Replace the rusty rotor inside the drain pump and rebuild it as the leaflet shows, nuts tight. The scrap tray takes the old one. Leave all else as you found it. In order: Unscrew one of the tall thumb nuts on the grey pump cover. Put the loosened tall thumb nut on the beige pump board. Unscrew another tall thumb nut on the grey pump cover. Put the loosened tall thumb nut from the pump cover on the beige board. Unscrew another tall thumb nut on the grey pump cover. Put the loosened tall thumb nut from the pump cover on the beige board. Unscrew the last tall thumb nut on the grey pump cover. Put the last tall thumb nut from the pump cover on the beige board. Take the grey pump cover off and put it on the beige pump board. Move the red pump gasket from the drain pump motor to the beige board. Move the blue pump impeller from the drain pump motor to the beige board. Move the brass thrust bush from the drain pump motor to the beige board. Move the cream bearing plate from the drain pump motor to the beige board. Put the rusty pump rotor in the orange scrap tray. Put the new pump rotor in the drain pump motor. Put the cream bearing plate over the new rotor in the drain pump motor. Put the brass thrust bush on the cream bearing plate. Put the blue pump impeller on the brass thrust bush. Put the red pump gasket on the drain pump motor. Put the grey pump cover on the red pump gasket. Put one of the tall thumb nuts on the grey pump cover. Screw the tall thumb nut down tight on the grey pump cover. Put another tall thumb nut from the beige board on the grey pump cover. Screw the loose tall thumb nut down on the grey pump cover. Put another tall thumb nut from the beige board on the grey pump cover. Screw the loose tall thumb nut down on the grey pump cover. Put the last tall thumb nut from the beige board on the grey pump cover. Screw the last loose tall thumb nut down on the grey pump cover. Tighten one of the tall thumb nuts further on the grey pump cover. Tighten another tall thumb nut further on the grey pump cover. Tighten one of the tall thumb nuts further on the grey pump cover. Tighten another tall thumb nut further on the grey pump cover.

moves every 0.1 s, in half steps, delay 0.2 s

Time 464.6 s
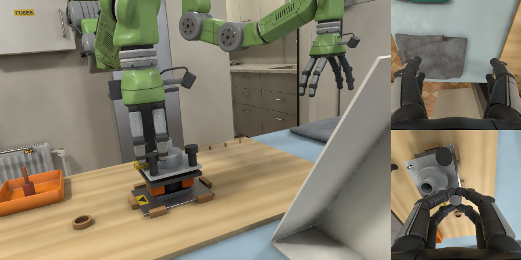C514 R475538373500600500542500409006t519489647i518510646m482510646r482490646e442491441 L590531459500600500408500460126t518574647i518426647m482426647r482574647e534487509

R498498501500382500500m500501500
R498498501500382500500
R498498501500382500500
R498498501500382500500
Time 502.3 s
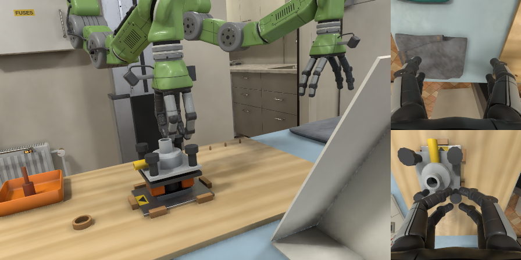C514 R485537398500600500440500580010t519487646i518513647m482513647r482487647e440489459 L591531459500600500408500460126t518574647i518426647m482426647r482574647e534487508

R497498502500384500500
R498498501499384498500
R498502501499382498500
R498508501500382500500
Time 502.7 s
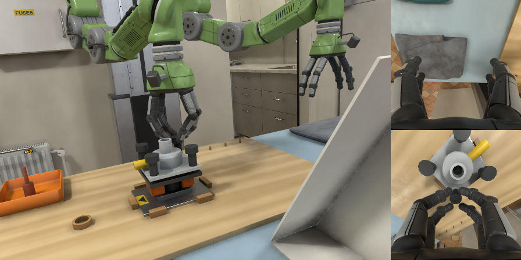C514 R485537398500600500400500504010t519487646i518513647m482513647r482487647e440485460 L591531459500600500408500460126t518574647i518426647m482426647r482574647e534487508

R498508501500384500500
R498506501500392500500
R497504500500432500500
hold
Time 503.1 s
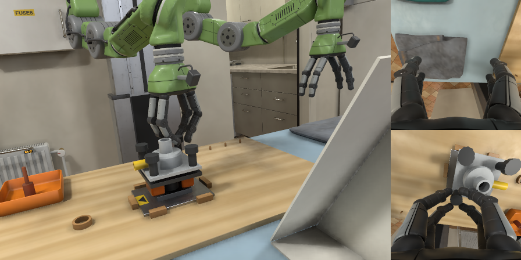C514 R486539398500600500434500425010t519487646i518513646m482513647r482487647e440482460 L590531459500600500408500460126t518574647i518426647m482426647r482574647e534487508

Re498490501
hold
hold
Rt500502500i500497500m500497500r500503500
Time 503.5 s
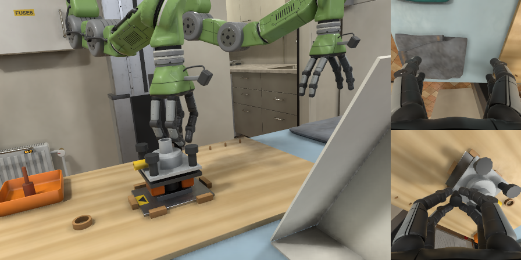C514 R486539397500600500450500414010t519487646i518513647m482513647r482487647e440482460 L591531459500600500408500460126t518574647i518426647m482426647r482574647e534487508

Rt500505500i500495500m500495500r500505500
hold
Rt500505500i500495500m500495500r500505500
Rt500505500i500495500m500495500r500505500
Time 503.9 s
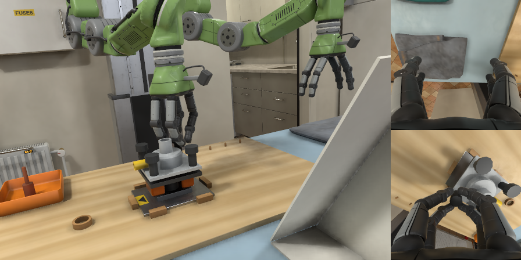C514 R486539398500600500449500414003t519491646i518509647m482509647r482490647e440482460 L590531459500600500408500460126t518574647i518426647m482426647r482574647e534487508

Rt500501499i500498499m500498499r500502499
R497498502500502500500t500508496i500487493m500486493r500514493
R497500502500520500500t500522487i500468480m500468480r500532480
R498498501499544498500t500530480i500458468m500458468r500542468
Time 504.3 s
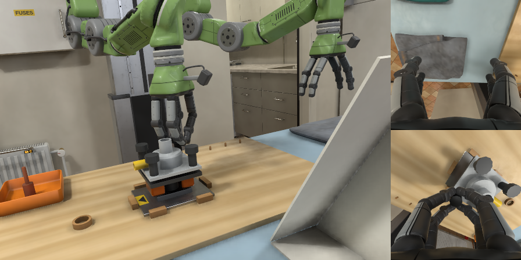C514 R485539398500600500447500415000t519494646i518506646m482506646r482494646e440482460 L590531459500600500408500460126t518574647i518426647m482426647r482574647e534487508

R498498501499576498500t500525485i500465476m500465476r500535476
R498498501500602500500
R498498501500612500500t500526484i500464474m500463474r500536474
R498498501500614500500t500529481i500461470m500460469r500539470
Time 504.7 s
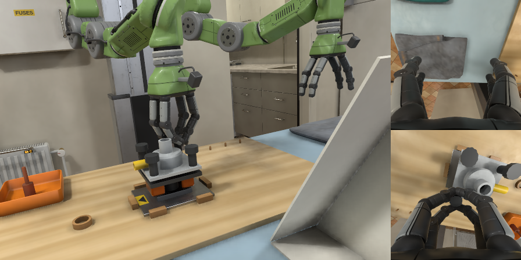C514 R485539397500600500412500453000t519495645i518504645m482505646r482496645e440484460 L590530459500600500408500460126t518574647i518426647m482426647r482574647e534487508

R498498501500614500500t500531477i500457464m500457463r500542464
R497498502500614500500t500533476i500456462m500455461r500544462
R497498502500616500500
R498498501500614500500
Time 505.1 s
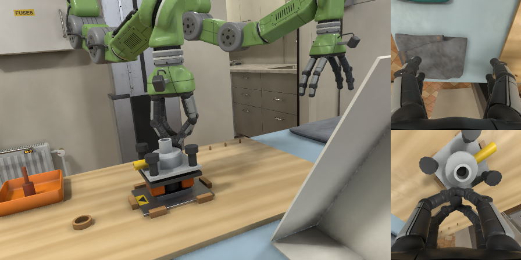C514 R485539398500600500407500537000t519496645i518504645m482505645r482496645e440488460 L591531459500600500408500460126t518574647i518426647m482426647r482574647e534487508

R498500501500614500500
R498500501500614500500
R498498501500614500500
R498500501500614500500
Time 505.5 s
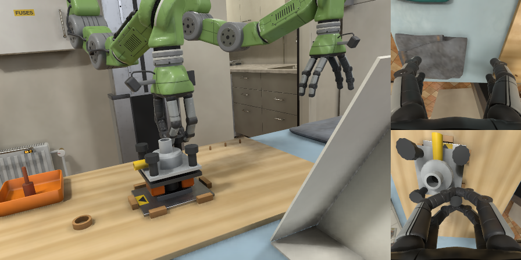C514 R485539398500600500469500595000t519496645i518505645m482505645r482496645e440491459 L590530459500600500408500460126t518574647i518426647m482426647r482574647e534487508

R498500501500616500500
R497498502500614500500
R497500502500614500500
R498500501500614500500
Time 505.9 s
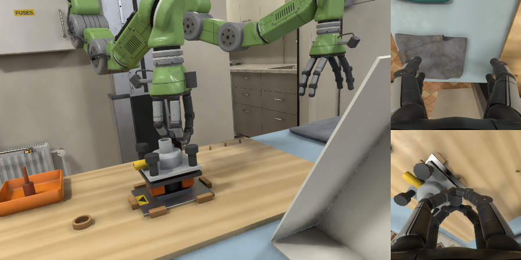C514 R485539398500600500561500579000t519496645i518505645m482505645r482496645e441495459 L591531459500600500408500460126t518574647i518426647m482426647r482574647e534487508

R497498502500614500500
R498498501500614500500
R498500501500616500500
R497498502500614500500
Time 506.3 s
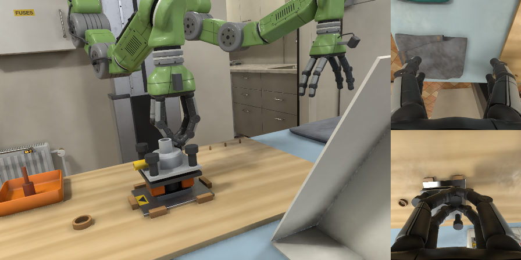C514 R485539398499600500600501504000t519496645i518504645m482505645r482496645e441498458 L591531459500600500408500460126t518574647i518426647m482426647r482574647e534487508

R498498501500614500500
R498500501499614498500
R497500502499614498500
R497498502500614500500
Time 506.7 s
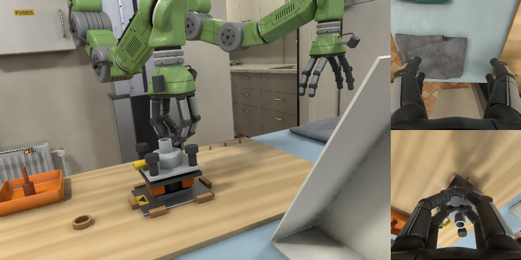C514 R486540398500600500567500426000t519496645i518505645m482505645r482496645e442500457 L590531459500600500408500460126t518574647i518426647m482426647r482574647e534487508

R498498501500616500500
R498500501500606500500
R497500502499566498500
hold
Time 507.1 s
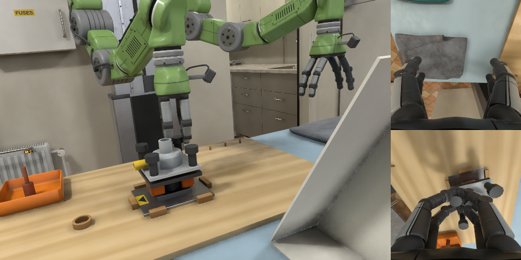C514 R486540398499600500499500400000t519496645i518505645m482505645r482496645e442502457 L590531459500600500408500460126t518574647i518426647m482426647r482574647e534487508

R497498502500504500500t499530479i500458466m500457465r500541466
Rt499525484i500464474m500463474r500535474
Rt499523486i500466477m500465477r500533477
R498498501500498500500m500465476
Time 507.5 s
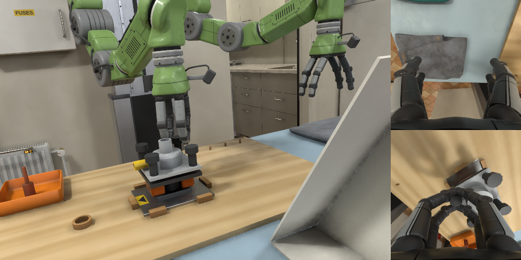C514 R485540398500600500489500401000t519496645i518505645m482505645r482496645e442502457 L591531459500600500408500460126t518574647i518426647m482426647r482574647e534487508

R497498502500492500500t500517490i500474484m500474483r500525484
R497498502500478500500t500503497i500493495m500492495r500507496
R498494501500440500500t500493501i500507501m500506501r500493501
R498490501500402500500t500492501i500508501m500508501r500492501
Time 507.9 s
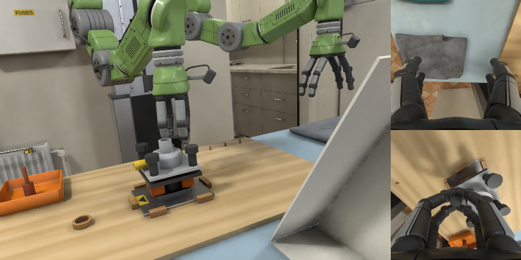C514 R485539398500600500497500400000t519495645i518505646m482505646r482495645e442502457 L591531459500600500408500460126t518574647i518426647m482426647r482574647e534487508

R497488502502386499500r500493501
R497490502502384499500
R498494501500384500500
R498496501500382500500
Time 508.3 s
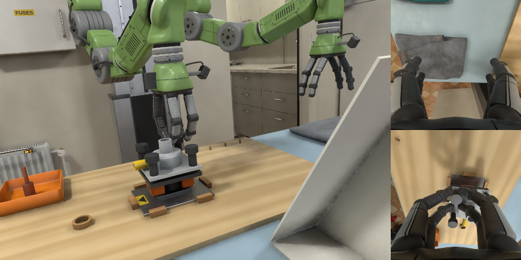C514 R485537398500600500577500436010t519487646i518513647m482513647r482487647e442500457 L590530459500600500408500460126t518574647i518426647m482426647r482574647e534487508

R498498501500382500500
R498498501500384500500
R498498501500384500500
R497500502500384500500
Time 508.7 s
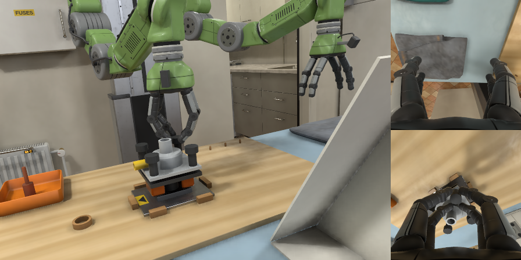C514 R485537398499600500600501510010t519487646i518513647m482513647r482487647e442497457 L591531459500600500408500460126t518574647i518426647m482426647r482574647e534487508

R497500502500382500500
R497498502500382500500
R498498501500384500500
R498500501500384500500
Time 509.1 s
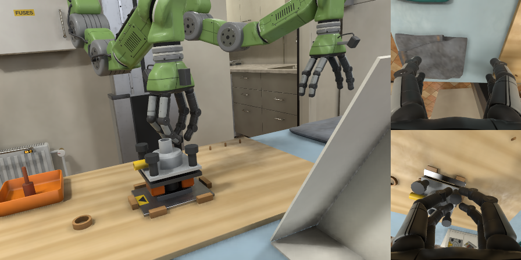C514 R485537398500600500555500584010t519487646i518513647m482513647r482487647e441494458 L590531459500600500408500460126t518574647i518426647m482426647r482574647e534487508

R498498501499384498500
R497498502500384500500
R498498501500384500500
R498498501500382500500
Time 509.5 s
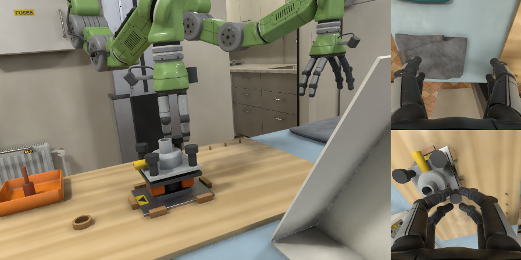C514 R485537398500600500470500595010t519487646i518513647m482513647r482487647e441491459 L591531459500600500408500460126t518574647i518426647m482426647r482574647e534487508

R496498501500382500500
R497498502500384500500
R497500502500384500500
R498500501499384498500
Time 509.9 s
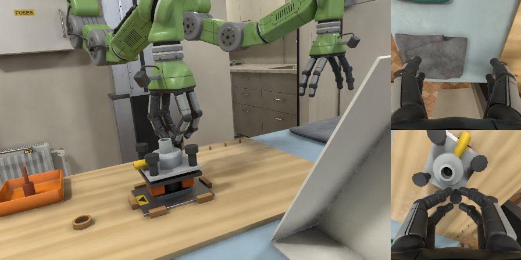C514 R485537398500600500407500536010t519487646i518513647m482513647r482487647e440487459 L591531459500600500408500460126t518574647i518426647m482426647r482574647e534487508

R498504501502382499500
R498508501500382500500
R498508501499384498500
R498506501500392500500
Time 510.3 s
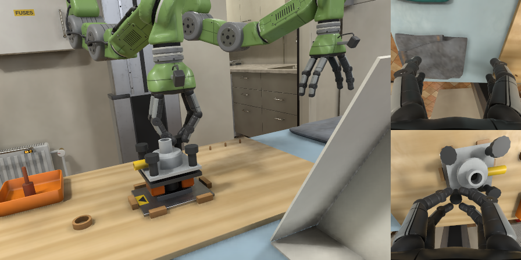C514 R486539398500600500419500441009t519487646i518512646m482513647r482487647e440484460 L590531459500600500408500460126t518574647i518426647m482426647r482574647e534487508

R497504500500432500500
hold
hold
R497498502500500500500
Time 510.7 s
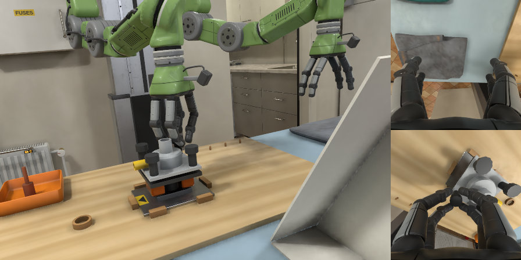C514 R486540397500600500450500413010t519487646i518513647m482513647r482487647e440483460 L591531459500600500408500460126t518574647i518426647m482426647r482574647e534487508

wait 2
Rt500502500i500497500m500497500r500503500
Rt500505500i500495500m500495500r500505500
Rm500495500r500505500
Rt500505500i500495500m500495500r500505500
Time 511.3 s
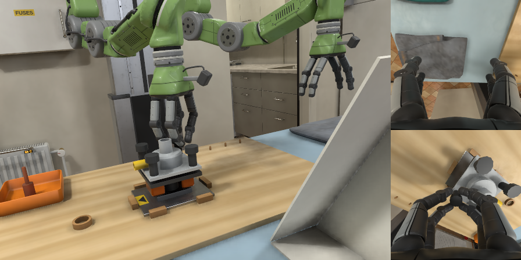C514 R485539398500600500450500413006t519489646i518511647m482511647r482489647e440483460 L590531459500600500408500460126t518574647i518426647m482426647r482574647e534487508

Rt500505500i500495500m500495500r500505500
Rt500503499i500495498m500495498r500505498
R498500501500504500500t500514493i500479489m500479489r500521489
R498500501500522500500t500521487i500469480m500469480r500531480
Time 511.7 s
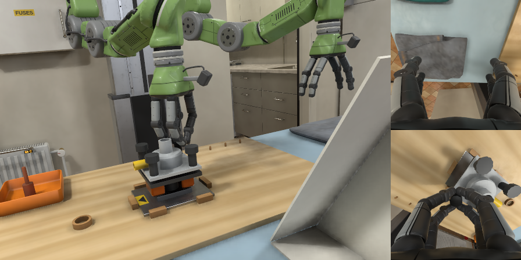C514 R485539398500600500450500414000t519494647i518507647m482507647r482494647e440483460 L590531459500600500408500460126t518574647i518426647m482426647r482574647e534487508

R498498501500544500500t500524485i500466477m500466477r500534477
R498498501499576498500t500525484i500465475m500464475r500535475
R497498502499602498500t500524485i500465476
R497498502500612500500t500526483i500463473m500463473r500536473
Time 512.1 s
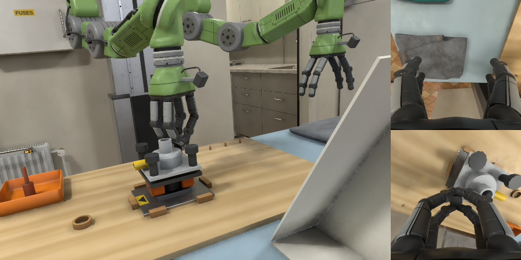C514 R485540397500600500424500435000t519495645i518505646m482505646r482496646e440484460 L590531459500600500408500460126t518574647i518426647m482426647r482574647e534487508

R498498501500614500500t500529481i500460469m500459469r500540469
R498498501500614500500t500532477i500457463m500456463r500543463
R497498502500614500500t500533476i500456461m500455461r500544461
R497498502500614500500
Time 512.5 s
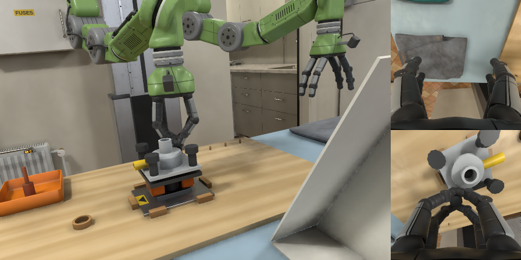C514 R485540397500600500404500526000t519496645i518505646m482505646r482496645e440488460 L591531459500600500408500460126t518574647i518426647m482426647r482574647e534487508

R498498501500614500500
R498498501500614500500
R497498502500614500500
R498498501500614500500
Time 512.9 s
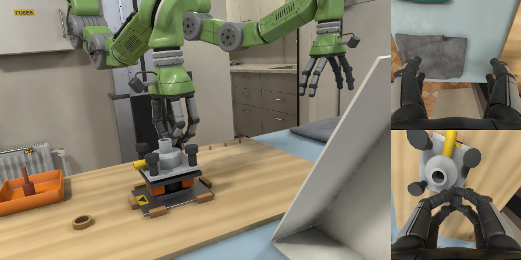C514 R485540398500600500449500586000t519496645i518505646m482505646r482496645e440491459 L591531459500600500408500460126t518574647i518426647m482426647r482574647e534487508

R498498501500614500500
R498498501500616500500
R497498502500614500500
R497498502500614500500
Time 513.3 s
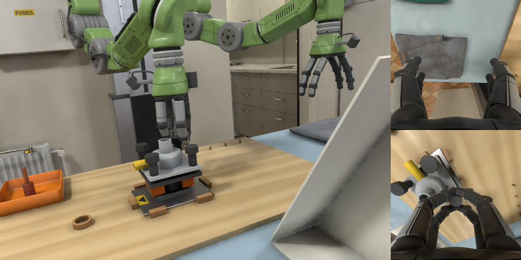C514 R485540398500600500533500594000t519496645i518505646m482505646r482496645e441495459 L590531459500600500408500460126t518574647i518426647m482426647r482574647e534487508

R498498501500614500500
R498498501500614500500
R497498502500614500500
R497498502500614500500
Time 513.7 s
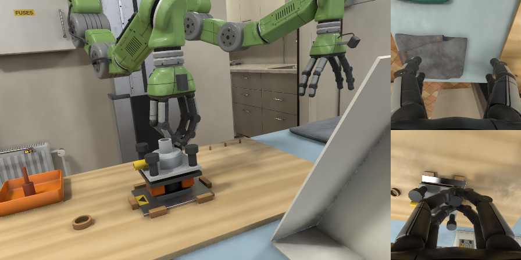C514 R485540398499600500594501535000t519496645i518505646m482505646r482496645e441498458 L591531459500600500408500460126t518574647i518426647m482426647r482574647e534487508

R497498502500614500500
R498498501499614498500
R498498501499616498500
R497498502500616500500
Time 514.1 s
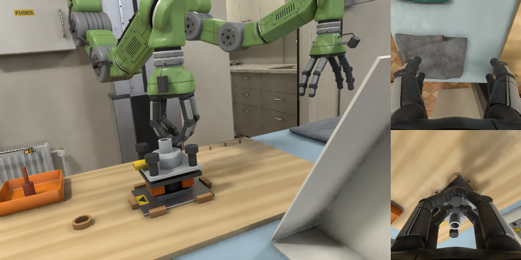C514 R485540398499600500587500452000t519496645i518505646m482505646r482496645e442500458 L591531459500600500408500460126t518574647i518426647m482426647r482574647e534487508

R497498502500614500500
R498500501500614500500
R498498501500606500500
R497498502499566498500
